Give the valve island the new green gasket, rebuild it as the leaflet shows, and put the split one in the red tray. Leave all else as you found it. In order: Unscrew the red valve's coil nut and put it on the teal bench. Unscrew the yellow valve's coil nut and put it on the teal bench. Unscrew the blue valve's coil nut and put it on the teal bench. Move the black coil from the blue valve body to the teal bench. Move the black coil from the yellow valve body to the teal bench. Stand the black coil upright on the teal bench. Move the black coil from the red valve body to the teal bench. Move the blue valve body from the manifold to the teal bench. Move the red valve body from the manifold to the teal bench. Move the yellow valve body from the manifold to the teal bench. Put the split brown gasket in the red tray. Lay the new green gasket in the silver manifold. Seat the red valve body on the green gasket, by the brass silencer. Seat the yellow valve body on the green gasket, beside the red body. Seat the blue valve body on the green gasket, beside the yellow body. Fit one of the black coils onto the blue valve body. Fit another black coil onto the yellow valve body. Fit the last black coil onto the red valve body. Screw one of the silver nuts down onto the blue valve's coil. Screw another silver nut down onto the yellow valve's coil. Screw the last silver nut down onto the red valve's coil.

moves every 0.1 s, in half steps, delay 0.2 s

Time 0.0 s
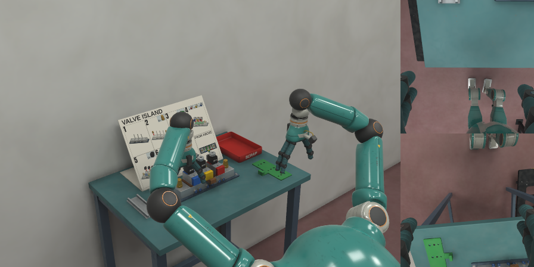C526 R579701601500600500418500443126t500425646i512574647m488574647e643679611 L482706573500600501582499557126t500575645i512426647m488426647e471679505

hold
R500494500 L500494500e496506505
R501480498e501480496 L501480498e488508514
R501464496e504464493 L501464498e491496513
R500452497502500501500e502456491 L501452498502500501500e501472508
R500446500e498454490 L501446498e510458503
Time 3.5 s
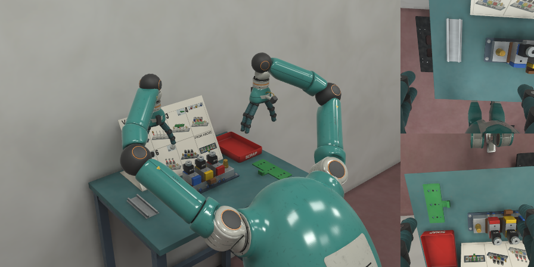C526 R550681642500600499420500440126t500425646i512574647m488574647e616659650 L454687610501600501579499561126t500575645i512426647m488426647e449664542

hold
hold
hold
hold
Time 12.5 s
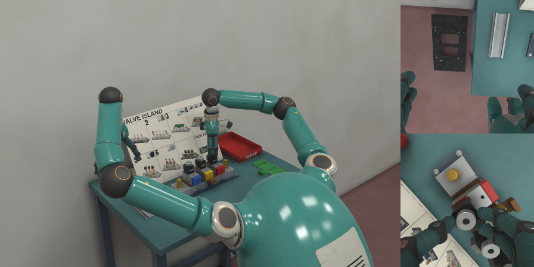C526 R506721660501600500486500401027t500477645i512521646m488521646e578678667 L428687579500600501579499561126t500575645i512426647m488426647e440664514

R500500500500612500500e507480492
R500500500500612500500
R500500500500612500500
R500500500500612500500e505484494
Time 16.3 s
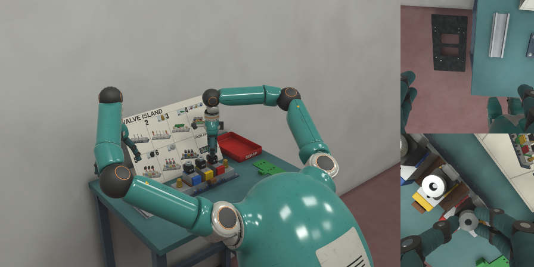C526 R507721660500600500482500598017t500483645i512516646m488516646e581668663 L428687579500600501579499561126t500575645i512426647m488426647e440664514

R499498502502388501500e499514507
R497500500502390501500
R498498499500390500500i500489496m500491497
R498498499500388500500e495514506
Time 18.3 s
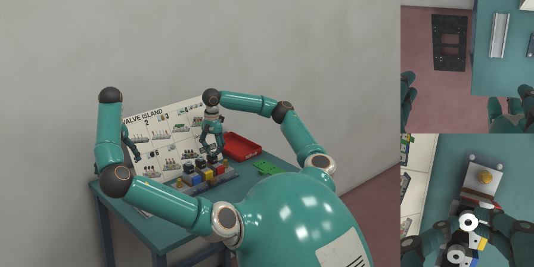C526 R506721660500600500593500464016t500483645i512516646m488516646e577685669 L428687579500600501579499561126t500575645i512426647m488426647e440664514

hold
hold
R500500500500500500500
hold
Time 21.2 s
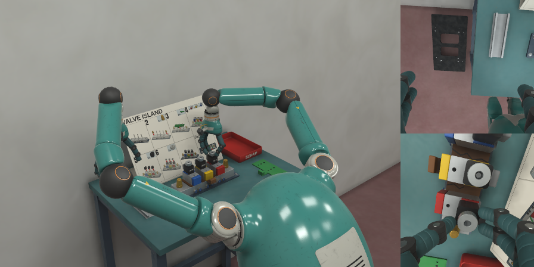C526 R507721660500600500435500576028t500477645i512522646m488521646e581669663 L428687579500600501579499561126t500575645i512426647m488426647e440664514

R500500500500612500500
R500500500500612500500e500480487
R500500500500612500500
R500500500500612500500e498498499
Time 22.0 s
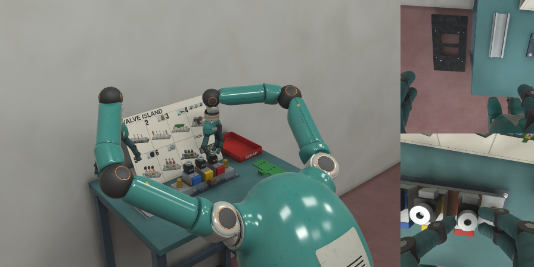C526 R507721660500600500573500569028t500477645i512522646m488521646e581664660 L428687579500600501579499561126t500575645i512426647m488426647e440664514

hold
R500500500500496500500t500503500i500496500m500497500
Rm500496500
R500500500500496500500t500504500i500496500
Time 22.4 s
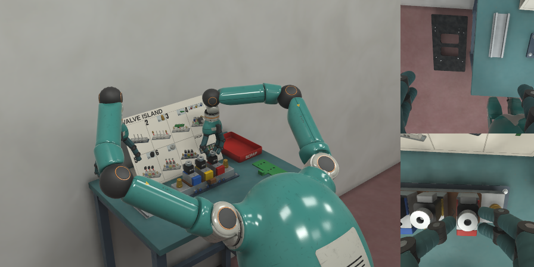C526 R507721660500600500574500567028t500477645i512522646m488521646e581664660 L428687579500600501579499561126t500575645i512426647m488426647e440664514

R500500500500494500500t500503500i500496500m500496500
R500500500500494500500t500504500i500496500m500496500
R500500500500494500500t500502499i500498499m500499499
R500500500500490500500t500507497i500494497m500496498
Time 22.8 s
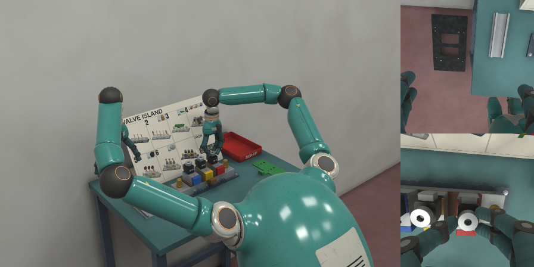C526 R507721660500600500571500570020t500480645i512518647m488517646e581664660 L428687579500600501579499561126t500575645i512426647m488426647e440664514

R500500500500482500500t500512495i500491496m500492497
R500500500500462500500t500513495i500490496
R500500500500442500500i500490497m500492498
R500498500500418500500
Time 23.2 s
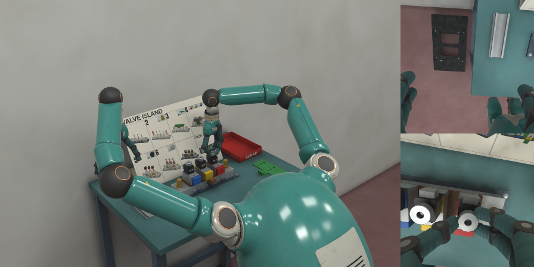C526 R507721660500600500563500578017t500482644i512517646m488515645e581664660 L428687579500600501579499561126t500575645i512426647m488426647e440664514

R500498500500398500500m500491497
R500500500499390502500e501514508
R500500500499390502500t500513495i500489496
R498498499502388501500t500514495
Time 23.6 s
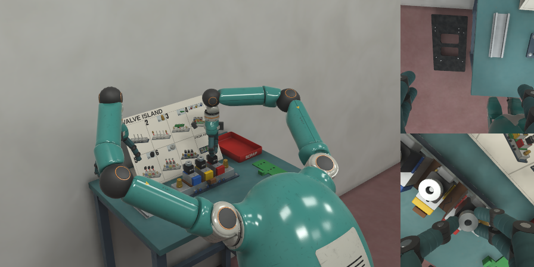C526 R507721660500600500492500600017t500482644i512516646m488515646e581669663 L428687579500600501579499561126t500575645i512426647m488426647e440664514

R497498500502388501500
R498500499500388500500e495514506
R498500499500390500500
R498498499500390500500
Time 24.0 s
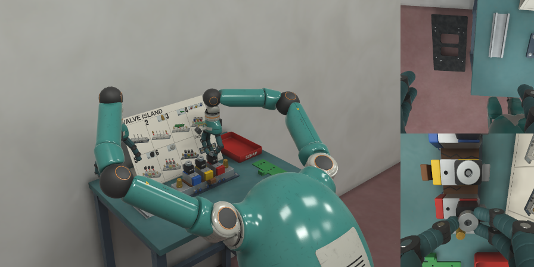C526 R507721660500600500428500569016t500482645i512516646m488515646e581672665 L428687579500600501579499561126t500575645i512426647m488426647e440664514

R497498497500388500500e493514505
R497500497500388500500
R497498497500388500500
R497498497500388500500e495512503
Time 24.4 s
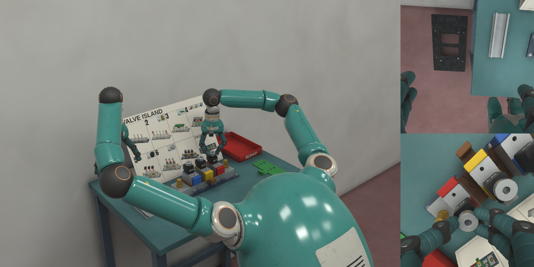C526 R507721660500600500400500493016t500482645i512516646m488515646e580675666 L428687579500600501579499561126t500575645i512426647m488426647e440664514

R498500496500388500500
R498498496500388500500
R498498496500388500500e495512503
R498500496500388500500
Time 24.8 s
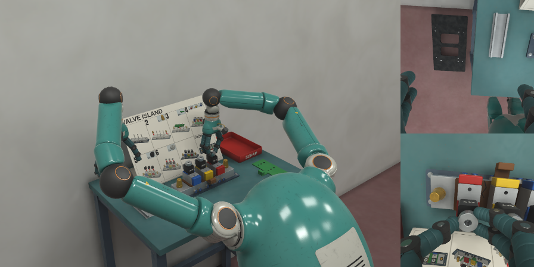C526 R507721660500600500446500416016t500482645i512516646m488515646e578680667 L428687579500600501579499561126t500575645i512426647m488426647e440664514

R500498494500388500500
R498498496500388500500e496508502
R500498497500388500500
R501498496500388500500e501494498
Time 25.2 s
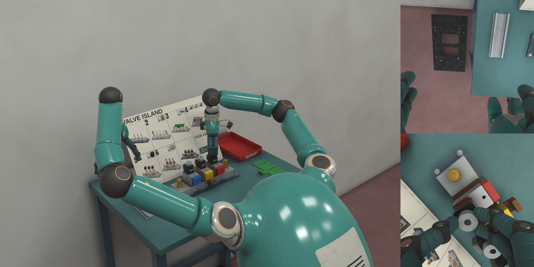C526 R506721660500600500527500404016t500482645i512516646m488515646e578682668 L428687579500600501579499561126t500575645i512426647m488426647e440664514

R500500497500388500500
R500498497500388500500e500502500
R500498497500396500500
R501498498500434500500
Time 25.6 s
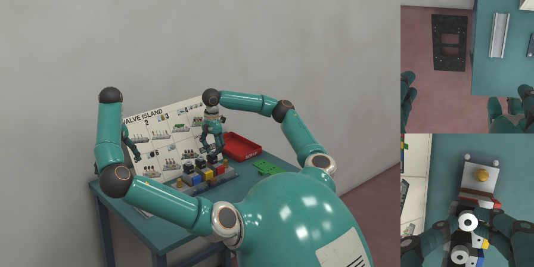C526 R506721660500600500589500455016t500482645i512516646m488515646e577683668 L428687579500600501579499561126t500575645i512426647m488426647e440664514

hold
hold
hold
R501500498500506500500t500507497i500495498m500496498
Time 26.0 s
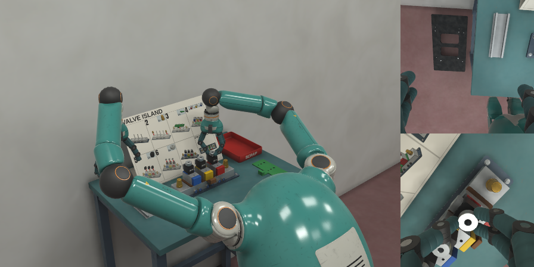C526 R506721660500600500599500483016t500482645i512516646m488515646e577684668 L428687579500600501579499561126t500575645i512426647m488426647e440664514

R501500498500516500500t500501500i500499500m500499500
R501498498500542500500t500499500i500502500m500501500
R500498500500572500500t500498500i500503500m500503500e503488497
R500500500500594500500t500498500i500503500m500504500
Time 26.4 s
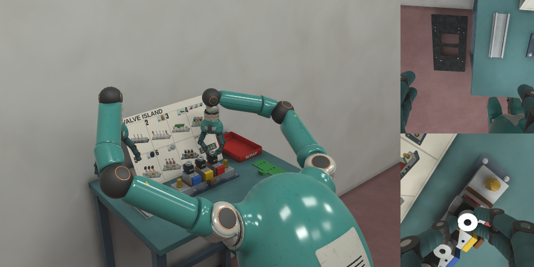C526 R507720660500600500595500468019t500480645i512517646m488516646e577683668 L428687579500600501579499561126t500575645i512426647m488426647e440664514

R500502500500604500500m500503500e504484495
R500502500498610499500t500499499
R500500500498612499500i500501500
R500500500500612500500e507484495
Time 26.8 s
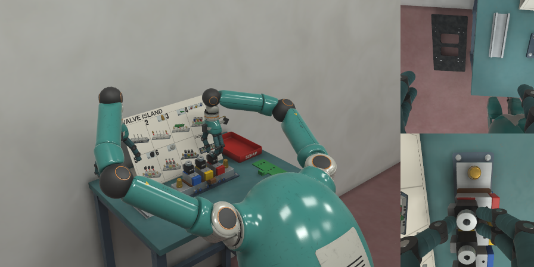C526 R506721660500600500547500412024t500478645i512520646m488519646e578680667 L428687579500600501579499561126t500575645i512426647m488426647e440664514

R500500500500610500500
R500500500500610500500
R500500500498612499500e508482494
R500500500498612499500
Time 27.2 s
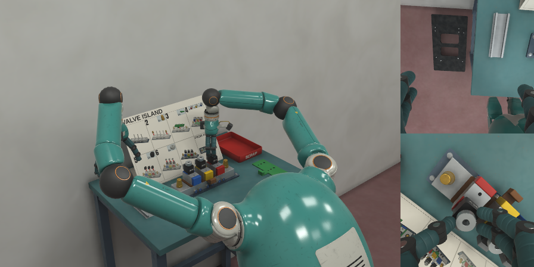C526 R506721660500600500466500406025t500477645i512520646m488519646e579678667 L428687579500600501579499561126t500575645i512426647m488426647e440664514

R500500500500612500500
R501500498500610500500e505484494
R500500500500610500500
R500500500500612500500t500501501m500501500
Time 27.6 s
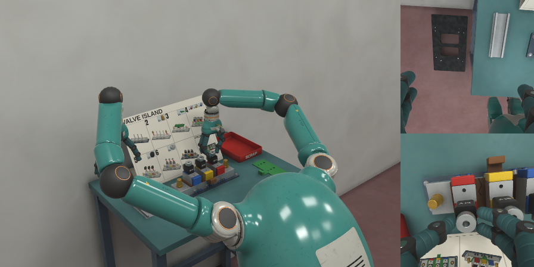C526 R507721660500600500408500462025t500477645i512520646m488519646e580674665 L428687579500600501579499561126t500575645i512426647m488426647e440664514

R500500500500612500500t500500501i500501500m500502500e504484493
R500500500500610500500
R500500500500612500500i500501500e503480490
R500500500498612499500i500501500m500501501
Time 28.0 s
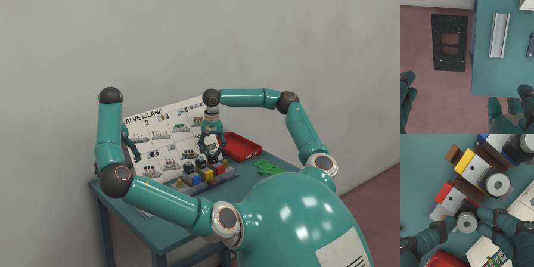C526 R507721660500600500406500533026t500478645i512521646m488520646e580671664 L428687579500600501579499561126t500575645i512426647m488426647e440664514

R500500500500612500500e502480489
R500502500500610500500
R501500498500610500500e502480489
R500500500500612500500
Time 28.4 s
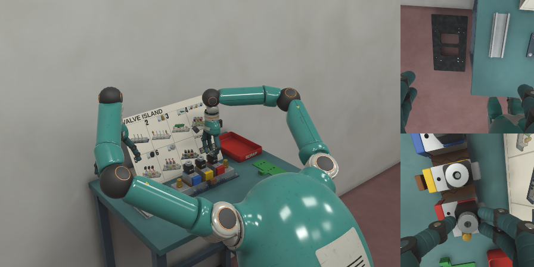C526 R507721660500600500462500592027t500477645i512522646m488522647e581667662 L428687579500600501579499561126t500575645i512426647m488426647e440664514

R500500500500612500500e501492496
R500500500500610500500
R502500501500602500500
R500500500500566500500
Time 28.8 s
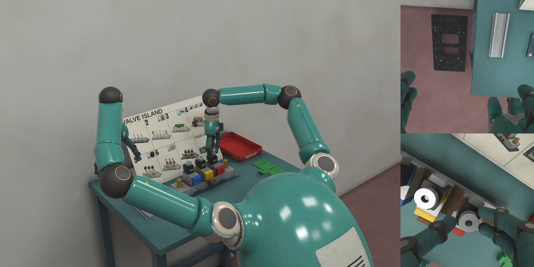C526 R507721660500600500543500591027t500477645i512522646m488522647e581664660 L428687579500600501579499561126t500575645i512426647m488426647e440664514

hold
hold
hold
R500500500500498500500t500505500i500496500m500494500
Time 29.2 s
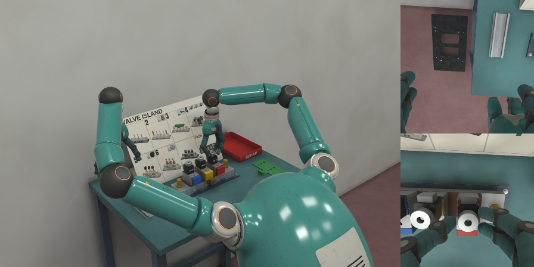C526 R507721660500600500574500567027t500477645i512522646m488522647e581663659 L428687579500600501579499561126t500575645i512426647m488426647e440664514

R500500500500496500500
R500500500500496500500t500505500i500496500m500494500
R502500501500496500500t500501500i500496500
R502500501500494500500t500502499i500499500m500498499
R500500500500494500500t500508497i500496498m500494497
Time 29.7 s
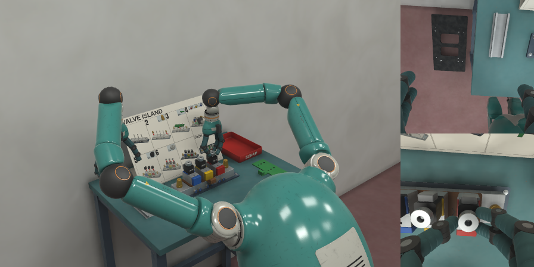C526 R507721660500600500573500569020t500481646i512518646m488517647e581663659 L428687579500600501579499561126t500575645i512426647m488426647e440664514

R500500500500490500500t500514494i500492497m500490496
R500500500500482500500t500517493i500489496m500488495
R500498500500462500500
R500498500500442500500
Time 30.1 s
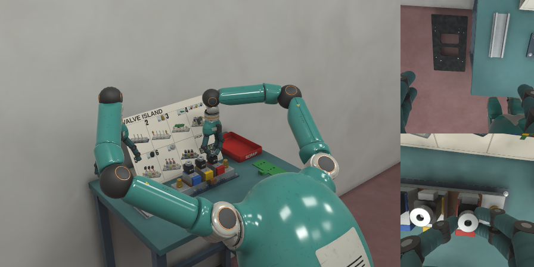C526 R507721660500600500569500573017t500482645i512517646m488515646e581663660 L428687579500600501579499561126t500575645i512426647m488426647e440664514

R500498500500418500500e502510507
R500498500500398500500
R499498502500390500500
R499498502499390502500e501516508
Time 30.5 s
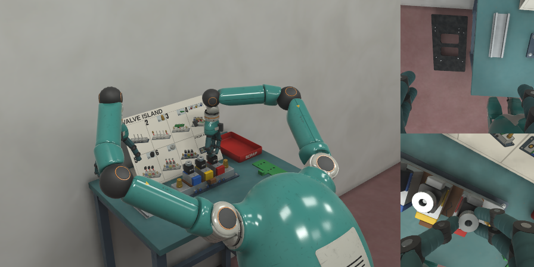C526 R507721660500600500523500597016t500483645i512517646m488515646e581667662 L428687579500600501579499561126t500575645i512426647m488426647e440664514

R499498502499388502500
R497498500502388501500
R497498500502390501500e496514507
R497498500500388500500
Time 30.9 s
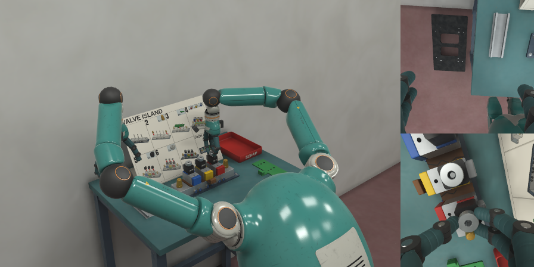C526 R507721660500600500452500588016t500483645i512516646m488515646e581670663 L428687579500600501579499561126t500575645i512426647m488426647e440664514

R496498499500388500500
R496498499499388502500e495516506
R497498497499388502500
R497498497500388500500e495512503
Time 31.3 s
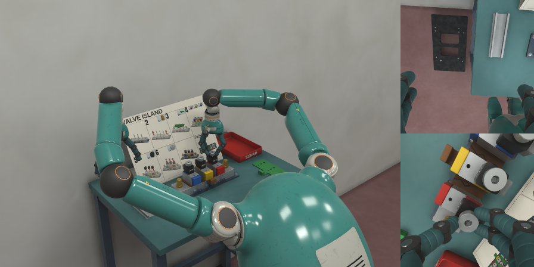C526 R507721660500600500401500514016t500483645i512516646m488515646e580674666 L428687579500600501579499561126t500575645i512426647m488426647e440664514

R495498496500388500500
R495498496500388500500
R498498496500388500500e495510503
R498498496500388500500
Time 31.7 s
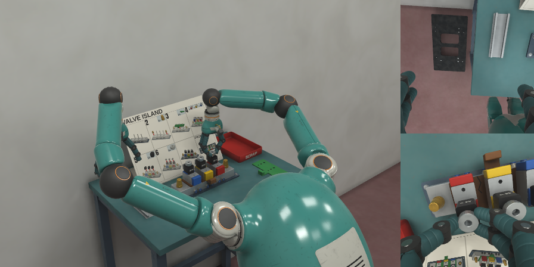C526 R507721660500600500417500444016t500483645i512516646m488515646e579677666 L428687579500600501579499561126t500575645i512426647m488426647e440664514

R498498496500388500500
R498498496499388502500e495512503
R498496496499388502500
R500498497502388501500
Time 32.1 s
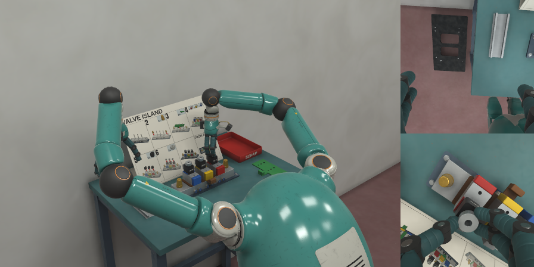C526 R507721660501600500485500401016t500483645i512516646m488515646e578680667 L428687579500600501579499561126t500575645i512426647m488426647e440664514

R500498497502388501500e495512503
R500496497500390500500
R500498497500390500500e496510502
R501498498500396500500
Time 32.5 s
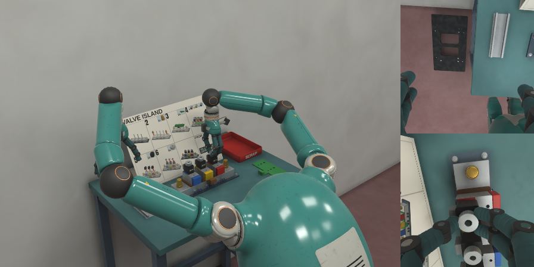C526 R506721660500600500564500423016t500483645i512516646m488515646e577683668 L428687579500600501579499561126t500575645i512426647m488426647e440664514

R500496500500434500500
R500498500500476500500
hold
hold
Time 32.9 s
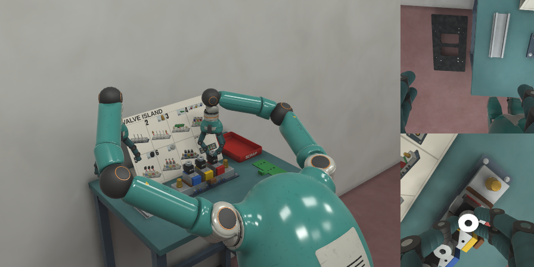C526 R506721660501600500598499481016t500483645i512517646m488515646e576685669 L428687579500600501579499561126t500575645i512426647m488426647e440664514

hold
hold
R502496501
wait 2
R500496500500506500500t500508497i500495498m500494498
R500496500500516500500t500499500i500499500m500499500
R500496500500542500500t500498500i500501500m500501500e503488497
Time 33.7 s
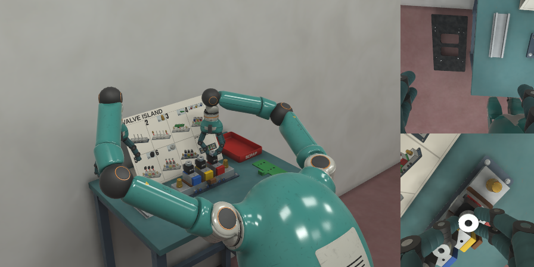C526 R506721660500600500598500483016t500483645i512516646m488515646e576686669 L428687579500600501579499561126t500575645i512426647m488426647e440664514

R500496500500570500500t500498500i500503500m500502500e511472494
R500500500500592500500t500497500i500504500m500503500e511464491
R500502500500606500500
R501502498500610500500m500503500
